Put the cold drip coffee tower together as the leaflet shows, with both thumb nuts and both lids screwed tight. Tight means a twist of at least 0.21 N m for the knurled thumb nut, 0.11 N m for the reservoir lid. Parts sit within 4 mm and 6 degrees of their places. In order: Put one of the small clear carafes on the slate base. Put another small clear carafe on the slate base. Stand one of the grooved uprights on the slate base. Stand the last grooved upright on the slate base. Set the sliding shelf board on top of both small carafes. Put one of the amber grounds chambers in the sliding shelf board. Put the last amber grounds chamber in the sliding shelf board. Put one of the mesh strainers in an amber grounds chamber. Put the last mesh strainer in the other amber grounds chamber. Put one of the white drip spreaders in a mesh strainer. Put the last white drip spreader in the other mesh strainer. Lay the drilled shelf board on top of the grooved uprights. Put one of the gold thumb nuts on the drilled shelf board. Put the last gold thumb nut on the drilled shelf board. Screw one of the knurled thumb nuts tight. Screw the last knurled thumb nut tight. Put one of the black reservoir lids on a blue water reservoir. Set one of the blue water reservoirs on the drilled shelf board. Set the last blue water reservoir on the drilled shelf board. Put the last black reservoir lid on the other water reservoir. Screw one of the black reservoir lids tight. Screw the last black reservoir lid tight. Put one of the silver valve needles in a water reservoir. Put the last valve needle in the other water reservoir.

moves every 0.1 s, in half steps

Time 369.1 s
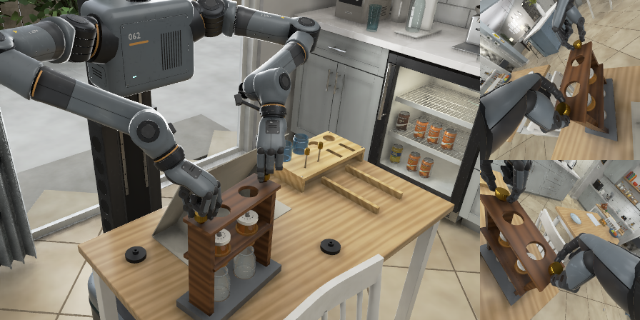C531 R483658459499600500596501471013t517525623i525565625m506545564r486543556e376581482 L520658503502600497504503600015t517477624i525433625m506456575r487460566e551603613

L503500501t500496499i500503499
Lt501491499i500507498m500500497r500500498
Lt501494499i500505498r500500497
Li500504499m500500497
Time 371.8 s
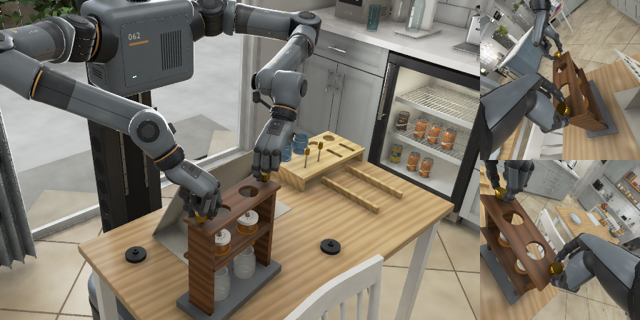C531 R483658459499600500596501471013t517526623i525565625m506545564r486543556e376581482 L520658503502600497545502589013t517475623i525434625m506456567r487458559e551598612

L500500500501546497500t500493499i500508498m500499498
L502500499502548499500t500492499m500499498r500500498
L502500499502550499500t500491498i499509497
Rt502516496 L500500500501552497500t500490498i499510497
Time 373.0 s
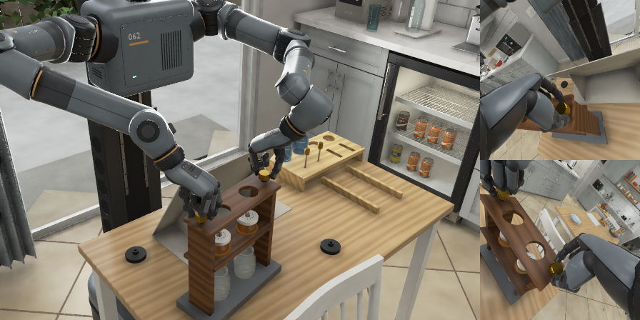C531 R483658458499600500596501470013t516526623i525565625m506545564r486543556e376581482 L520658503501600497596498472013t516474623i525435625m506455564r486457556e538603581

L501500502502582495500
L502500499502574495500
L502500499502564495500
L501500502501558496500
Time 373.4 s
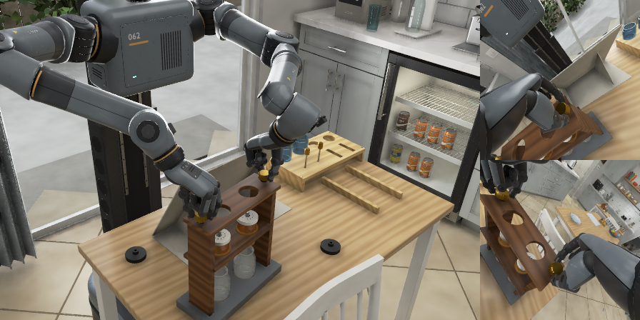C531 R483658458499600500596501471013t516526623i525565625m506545564r486543556e376581482 L520658502501600497567497426013t516474623i525435625m506455564r486457556e529602570

L501500502501556497500
L503500501501556497500
L502500499501560496500
L500500500501566496500t503491498
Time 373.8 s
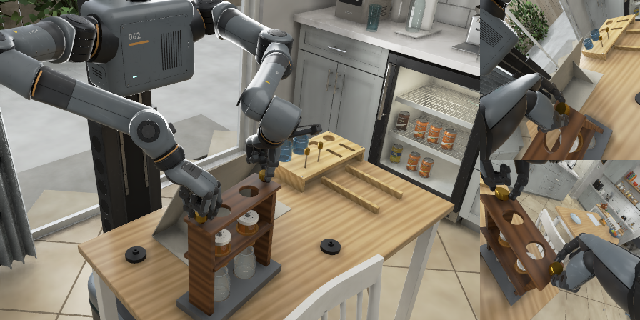C531 R483658459499600500596501471013t516526623i525565625m506545564r486543556e376581482 L520658503502600497530497405013t516474623i525435625m506455564r486457556e525599566

L500500500501566497500
L501500502501548497500
hold
L503500501500504500500
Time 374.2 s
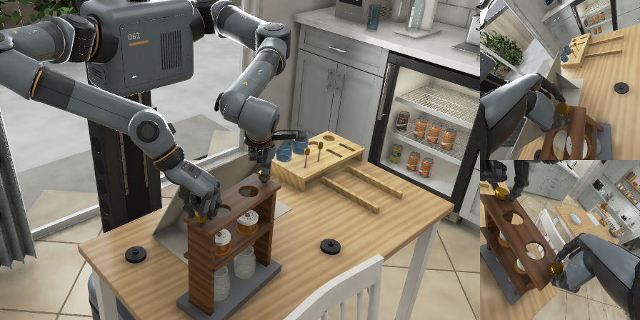C531 R483658459499600500596501471013t516526623i525565625m506545564r486543556e376581482 L519658503502600497496497400013t517474624i525435625m506455564r486457556e525595565

hold
L500500500t501491498i499508498
Lt501496499i500504499
Lt500501500i500499500
Lt500501500
Lt500502500i500498500
Lt500502500
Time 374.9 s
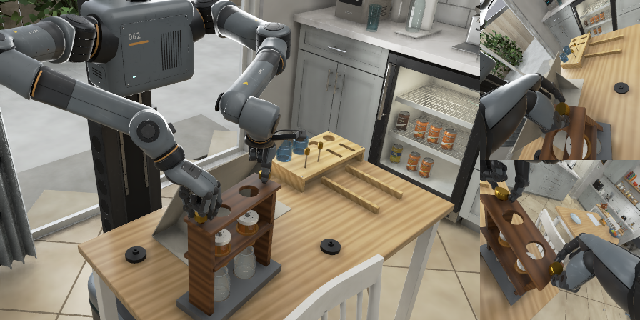C531 R483658459499600500596501471013t516526623i525565625m506545564r486543556e376581482 L520658503502600497496497400017t517477624i525432625m506455564r486457556e525595565

hold
Li500499500m500501503r500501502
Li500499500m500501507r500501505
Li500499500m500502507r500501505
Li500499500m500500506r500501505
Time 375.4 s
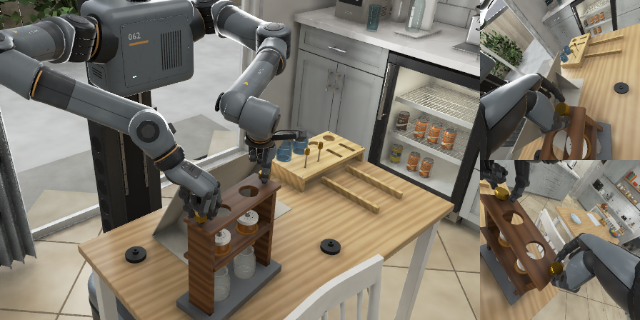C531 R483658459499600500596501471013t516526623i525565625m506545564r486543556e376581482 L520658503502600497496497400017t517477624i526431625m506457570r487458561e525595565

Lm500500505r500501505
Lr500501504
Lr500501503
hold
hold
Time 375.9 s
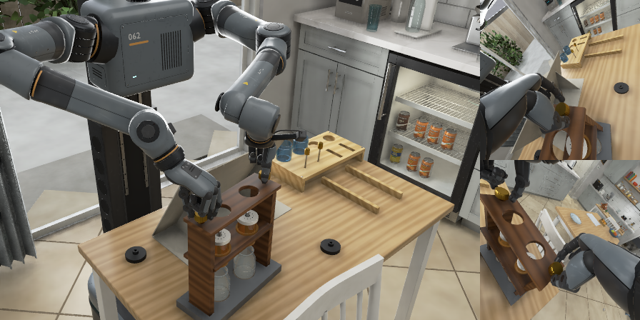C531 R483658459499600500596501471013t516526623i525565625m506545564r486543556e376581482 L520658503502600497496497400017t517477624i526431625m506456574r487460566e525595565

L500500500500492500500
L500500500500470500500
L500500500499448503500
L502500499499438503500
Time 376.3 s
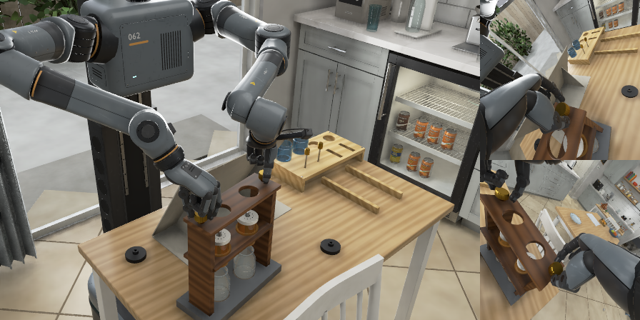C531 R483658458499600500596501471013t516526623i525565625m506545564r486543556e376581482 L519658503502600497517497402017t517477624i526431625m506456574r487460566e525596565

L502500499498438501500
L500500500498438501500
L500500500499440503500
L502500499499438503500
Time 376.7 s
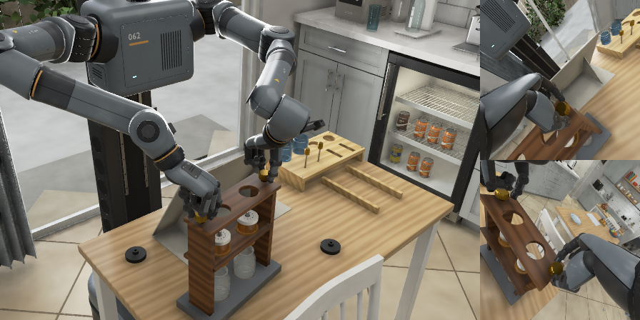C531 R483658459499600500596501471013t516526623i525565625m506545564r486543556e376581482 L520658503503600497559496420017t517477624i526431625m506456574r487460566e528598568

L503500501497438503500
L503498501497438503500
L501500502499440503500
L498500501499438503500
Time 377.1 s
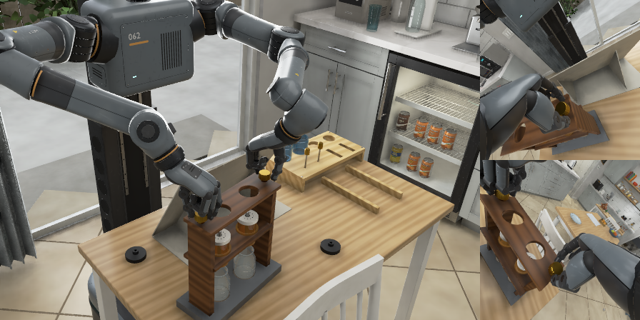C531 R483658459499600500596501471013t516526623i525565625m506545564r486543556e376581482 L520658503503600497589496455017t517477624i526430625m506456574r487460566e535600576

L500500500499438503500
Rt504516496 L500500500499438503500
L501500502497440503500
L501500502497440503500
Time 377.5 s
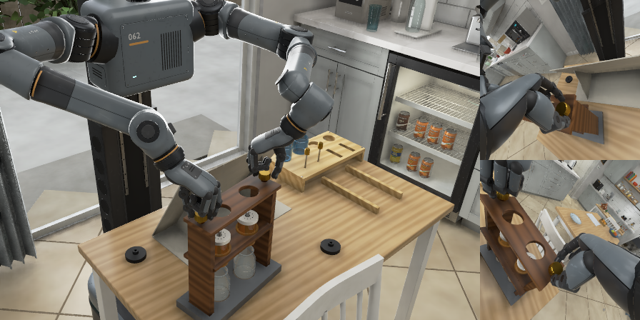C531 R483658458499600500596501471013t517526623i525565625m506545564r486543556e376581482 L520658503503600498600497500017t517477624i526430625m506456574r487460566e543602588

L503500501499438503500
L500500500498438501500
L500500500498438501500
L498500501499440503500
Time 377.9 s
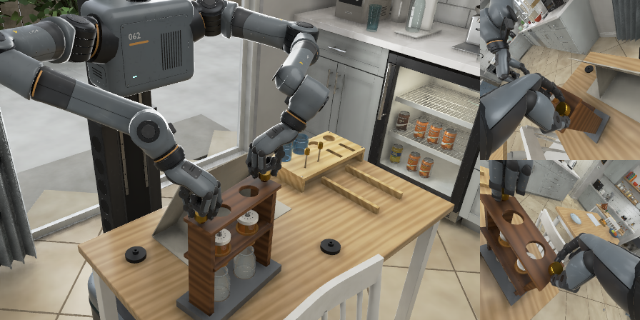C531 R483658459499600500596501471013t517526623i525565625m506545564r486543556e376581482 L520658503503600498589498545017t517477624i526430625m506456574r487460566e548602600

L500500500497438503500
L501500502496438501500
L499500503498440501500
L498500501499444503500
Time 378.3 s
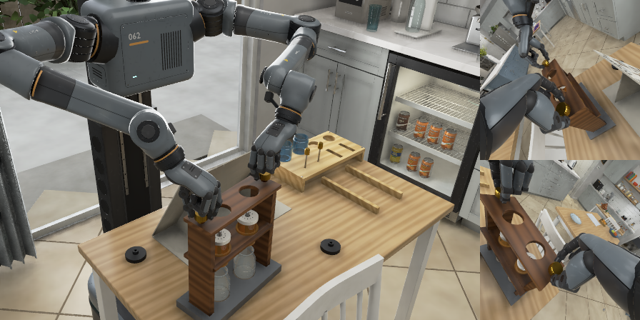C531 R483658459499600500596501471013t517526623i525565625m506545564r486543556e376581482 L520658503503600498560500580017t517477624i526430625m506456574r487460566e551600609

L498500501499444503500
L498500501499446503500
L500500500498446501500
L500502500498448501500
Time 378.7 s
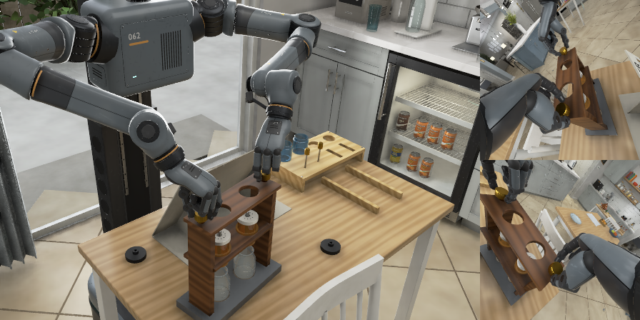C531 R483658459499600500596501471013t517526623i525565625m506545564r486543556e376581482 L520658504502600498524501597017t517478624i526430625m506456574r487460566e551601613

L499500498498456501500
L499500498498476501500
hold
hold
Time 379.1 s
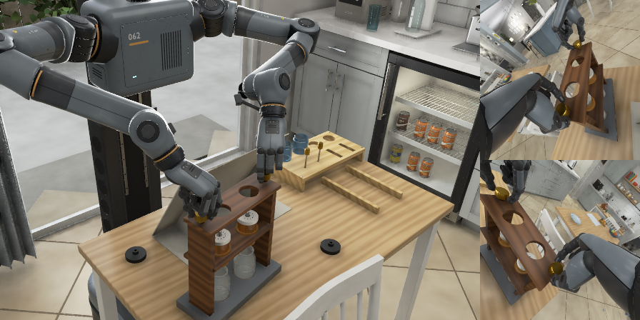C531 R483658459499600500596501471013t517526623i525565625m506545564r486543556e376581482 L520658503502600497504503600017t517478624i526430625m506456574r487460566e551604614

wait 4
Lt500495500i499504500
hold
Lt500499500i499504500
Lt500499500i500501500
Lt501495499i500504499
Lt501490498i500508498m500500497r500500497
Lt501489497i499510497
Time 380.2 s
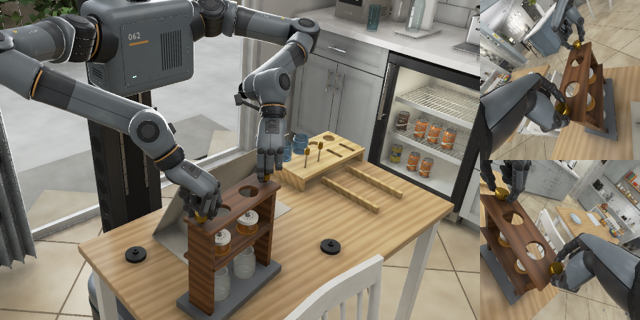C531 R483658459499600500596501471013t517526623i525565625m506545564r486543556e376581482 L520658503502600497504503600013t517475624i525434625m506456574r487460566e551604614

Lm500500497r500500497
Lt501489497i499510497m500500497r500500497
Lt501489498m500500497r500500497
Lm500500497r500500497
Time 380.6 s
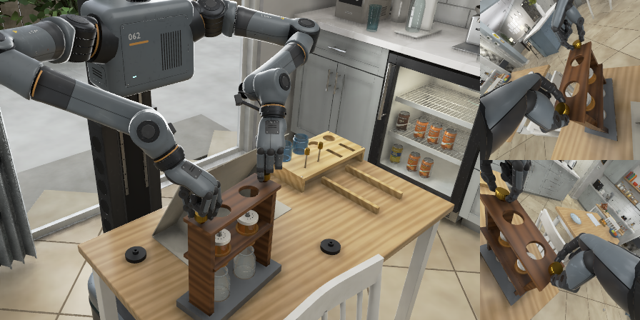C531 R483658459499600500596501471013t517526623i525565625m506545564r486543556e376581482 L520659503502600497504503600012t517474623i525435625m506456569r487460561e551604614

Lm500500497r500500497
hold
Lm500500497r500499498
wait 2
Lm500499498r500499499
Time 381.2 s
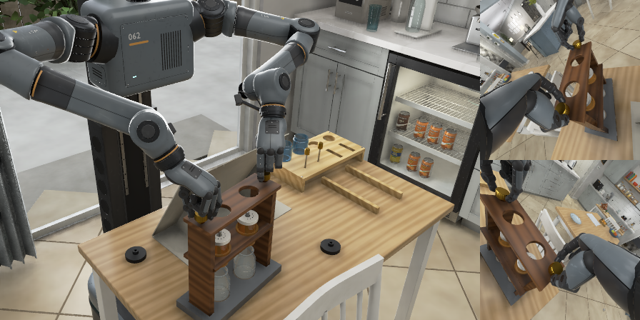C531 R483658459499600500596501471013t517526623i525565625m506545564r486543556e376581482 L520658503502600497504503600012t517474623i525435625m506456564r487458557e551604614

hold
hold
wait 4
L502500499500506500500
L502500499502522499500
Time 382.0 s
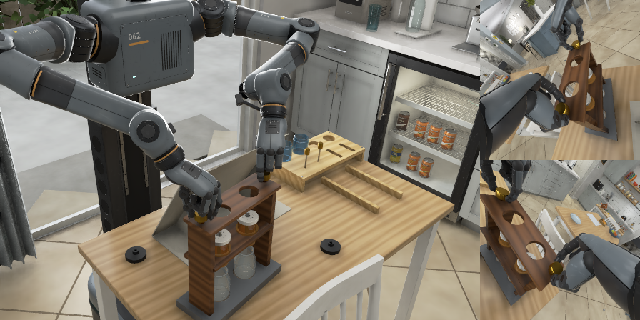C531 R483658459499600500596501471013t517526623i525565625m506545564r486543556e376581482 L520658503502600497508502600012t517474623i525435625m506455563r487458557e551604614

L501500502502534499500
L501500502500540500500
L502500499500542500500
L502498499502540499500
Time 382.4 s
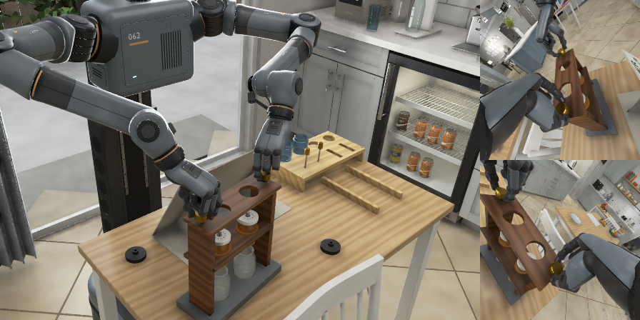C531 R483658459499600500596501471013t517526623i525565625m506545564r486543556e376581482 L520658503502600497537502593012t516474624i525435625m506455563r487458557e551600613

L500498500501542497500
L500500500501546497500
L500498500502548499500
L500498500502548499500
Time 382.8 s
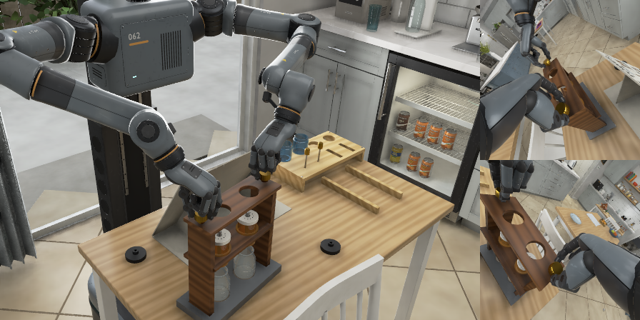C531 R483658459499600500596501471013t517526623i525565625m506545564r486543556e376581482 L520658503502600498565500576012t516474624i525435625m506455563r487458557e551599609

L500500500502550499500
L502500499502554499500
L502498499501562497500
L500498500501568497500
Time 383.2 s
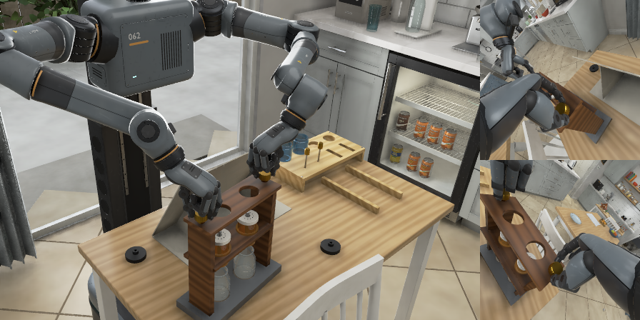C531 R483658459499600500596501471013t517526623i525565625m506545564r486543556e376581482 L520658503502600497591499542012t516474624i525435625m506455563r487458557e548602601

L500500500503572497500
L502500499503574497500
L502498499503574497500
L502498499503576497500
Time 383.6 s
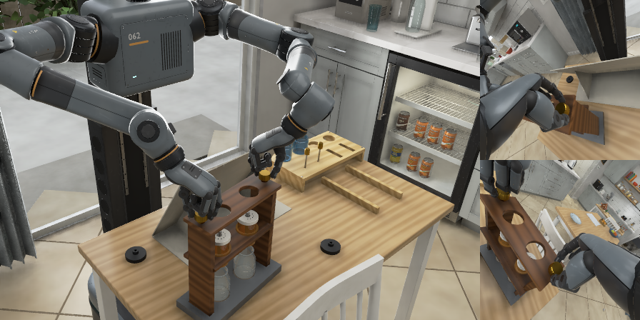C531 R483658459499600500596501471013t517526623i525565625m506545564r486543556e376581482 L520658503502600497599498488012t516474624i525435625m506455563r487458557e542604587

L502500499502578495500
L502500499501580496500
L500500500502578495500
L500500500502570495500
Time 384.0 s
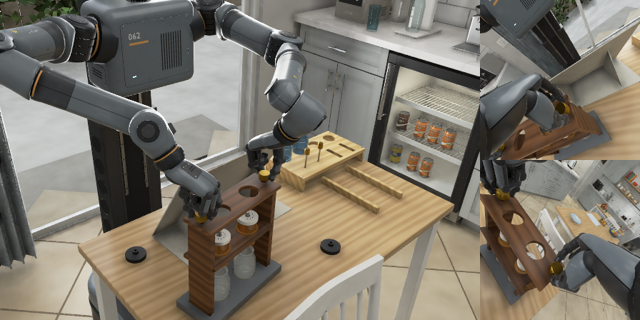C531 R483658458499600500596501471013t517526623i525565625m506545564r486543556e376581482 L520658503501600497577497436012t516474624i525435625m506455563r487458557e533603574

L502498499502562495500
L502498499502558495500
L502500499501556496500
L500500500501556497500
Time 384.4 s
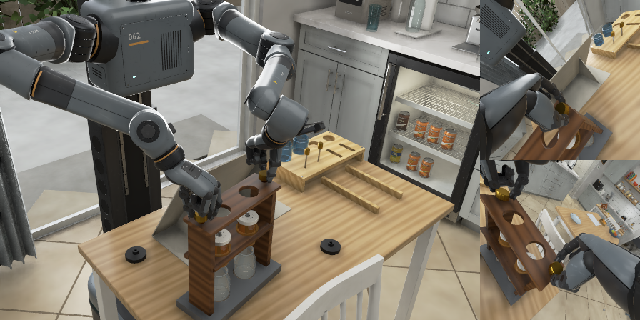C531 R483658459499600500596501471013t517526623i525565625m506545564r486543556e376581482 L520659502501600497543497410012t516473624i525435625m506455563r487458557e526602567

L500498500501562497500
L502498499501566496500
L502498499501564497500
L501500502501540497500
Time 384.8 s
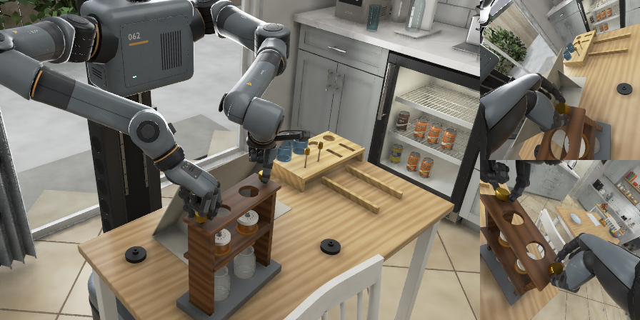C531 R483658459499600500596501471013t517526623i525565625m506545564r486543556e376581482 L520658502502600497498497400012t516473624i525435625m506455563r487458557e524596565

L501498502499514498500
hold
hold
L500500500500500500500t501492498i499507498
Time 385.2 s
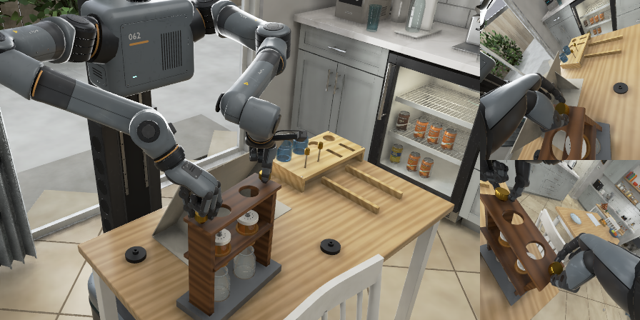C531 R483658459499600500596501471013t517526623i525565625m506545564r486543556e376581482 L520658503502600497496497400012t516473624i525435625m506455563r487458557e524595565

Lt501497499i500502499
Lt500501500i500499500
Lt500501500i500499500
Lt500502500i500498500
Lt500502500i500498500
Lt500502500
Lm500501504r500501503
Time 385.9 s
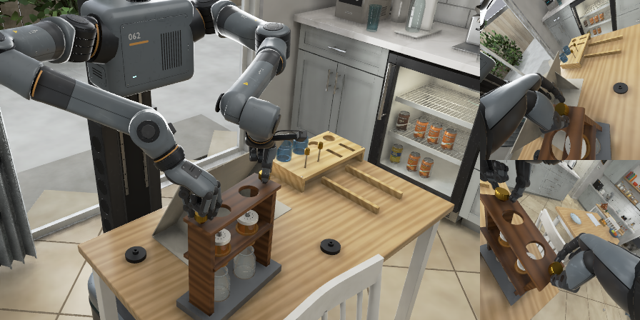C531 R483658459499600500596501471013t517526623i525565625m506545564r486543556e376581482 L520658503502600497496497400016t516477623i525431625m506455563r487458557e524595565

Lt501501500i500499500m500501507r500501505
Lm500502507r500501505
Lm500500506r500501506
Lm500499505
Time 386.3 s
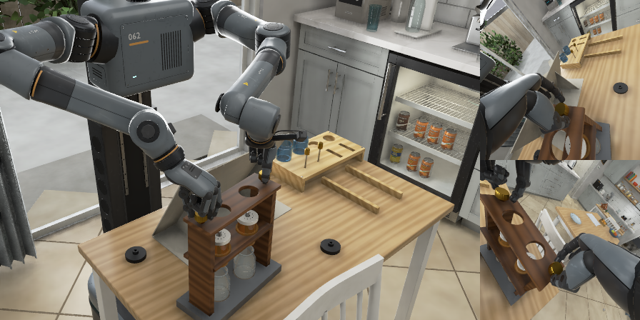C531 R483658459499600500596501471013t517526623i525565625m506545564r486543556e376581482 L520658502502600497496497400017t517477623i526431625m506457571r487459563e524595565

Lr500500503
Lr500500502
Lm500500501
hold
hold
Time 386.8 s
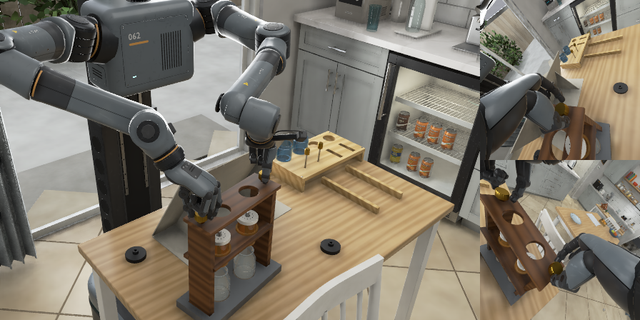C531 R483658459499600500596501471013t517526623i525565625m506545564r486543556e376581482 L520658502502600497496497400017t517477623i526431625m506456575r487460567e524595565

L500500500500486500500
L498500501498462501500
L498500501499444503500
L501500502499438503500
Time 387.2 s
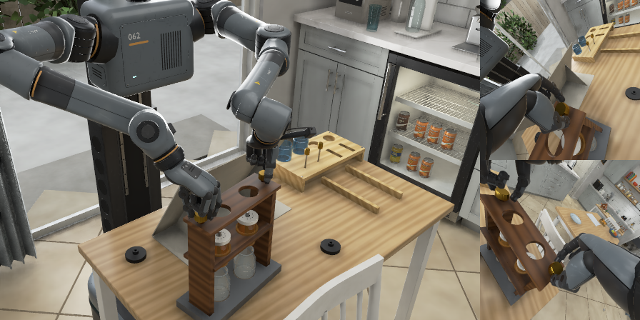C531 R483658458499600500596501471013t517526623i525565625m506545564r486543556e376581482 L520658502502600497526497403017t517477623i526430625m506456575r487460567e525596565

L500500500499438503500
L500500500499438503500
L500500500499438503500
L503498501499438503500
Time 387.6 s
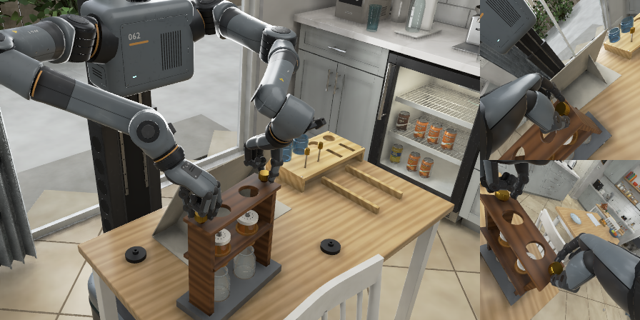C531 R483658458499600500596501471013t517526623i525565625m506545564r486543556e376581482 L520659503503600497566496425017t517477623i526430625m506456575r487460567e528598568

L501500502499438503500
L500500500499438503500
L500500500499438503500
L500500500498438501500
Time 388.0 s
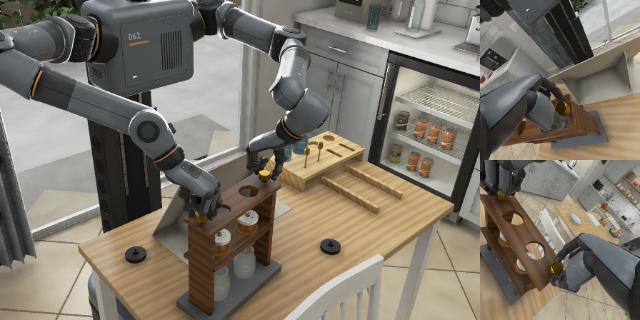C531 R483658459499600500596501471013t517526623i525565625m506545564r486543556e376581482 L520659503503600498593497464017t517477623i526430625m506456575r487460567e536600577

L501500502496440501500
L501500502497440503500
L503498501499438503500
L501500502499438503500
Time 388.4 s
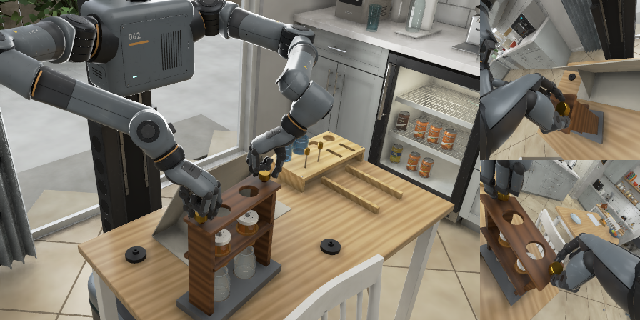C531 R483658459499600500596501471013t517526623i525565625m506545564r486543556e376581482 L520658503503600498600497509017t517477623i526430625m506456575r487460567e543602588

L500500500497438503500
L498500501497438503500
L500500500498438501500
L501500502499438503500
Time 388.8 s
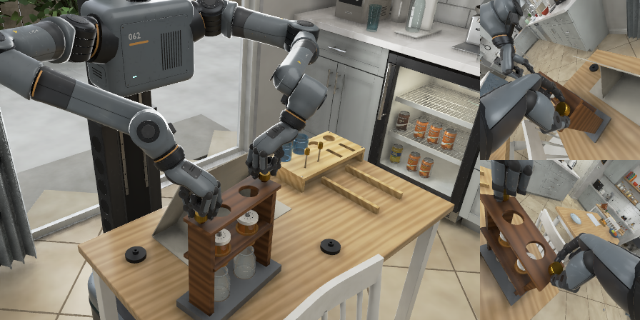C531 R483658459499600500596501471013t517526623i525565625m506545564r486543556e376581482 L520658503503600498585499553017t517477623i526430625m506456575r487460567e548602601

Rt502515496 L500500500499438503500
L498500501499440503500
L498500501498442501500
L498500501498444501500
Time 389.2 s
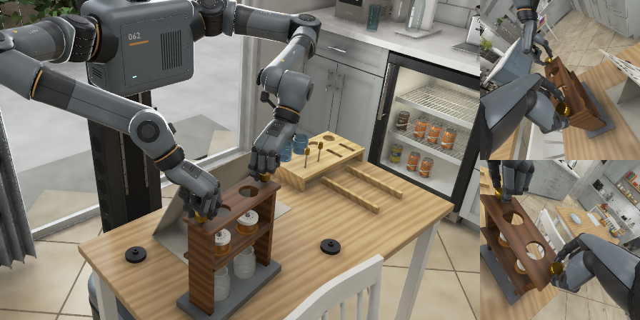C531 R483658459499600500596501471013t516526623i525565625m506545564r486543556e376581482 L520658503503600498554500584017t517477623i526430625m506456575r487460567e551599609

L500500500496444501500
L500500500497446503500
L500500500499448503500
L500502500498448501500
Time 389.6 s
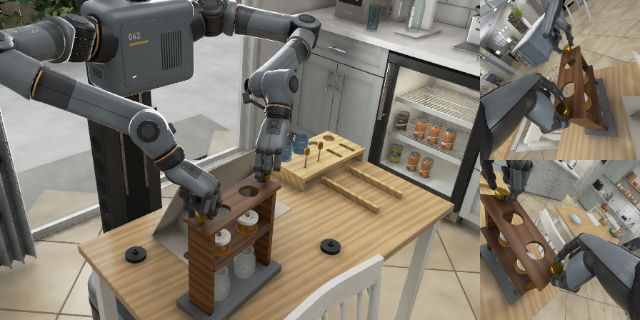C531 R483658459499600500596501471013t516526623i525565625m506545564r486543556e376581482 L520658503502600498517502599017t517477623i526430625m506456575r487460567e551601613

L500500500498462501500
L500500500500482500500
hold
hold
hold
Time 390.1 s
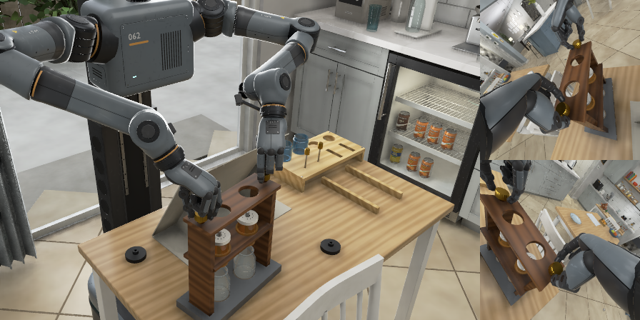C531 R483658459499600500596501471013t516526623i525565625m506545564r486543556e376581482 L520659503502600498504502600017t517477623i526430625m506456575r487460567e551603614

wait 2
Lt500497500i500502500
L497498499t500495500i500504500
hold
L500500500t500501500i499504500
Lt501497499i500502499
Lt501493498i500506498m500500498r500500498
Lt501489497i499509497m500500497r500500497
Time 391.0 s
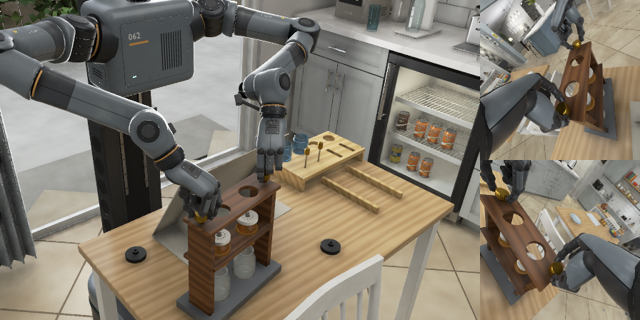C531 R483658459499600500596501471013t516526623i525565625m506545564r486543556e376581482 L520659503502600498504502600012t517474623i525434624m506456573r487460565e551603613

Lt501490498
Lm500500497r500500497
Lm500500497r500500497
Lm500500497r500500497
Lm500500497r500500497
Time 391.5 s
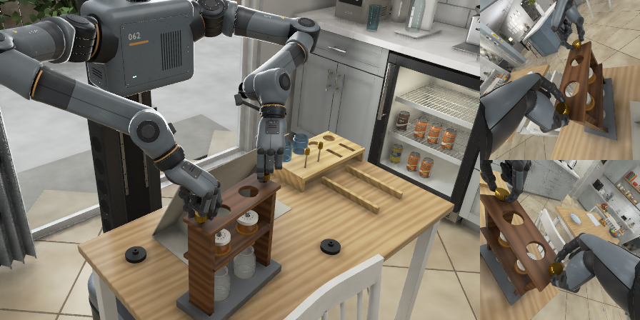C531 R483658459499600500596501471013t516526623i525565625m506545564r486543556e376581482 L520659503502600498504502600012t517473623i525434624m506456569r487460561e551603613

hold
Lm500500497r500499497
Rt504515496
Lm500500497r500499498
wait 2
